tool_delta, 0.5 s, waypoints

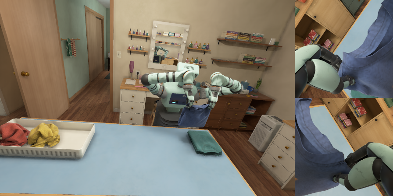R 315 385 797, -6 98 20, 27 21 -94, 0, tips 14 33 104, 18 48 106, 6 44 104. L 473 383 809, 2 98 21, 13 -21 97, 3, tips 15 -32 104, 18 -47 106, 7 -48 105. Base. Camera 1514, 5 41 91, 99 -11 0

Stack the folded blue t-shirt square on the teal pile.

R499499500500500500500t504537476i498472484m498489494 L501500500500500500497t504463476i497526485m496512494 B479601500
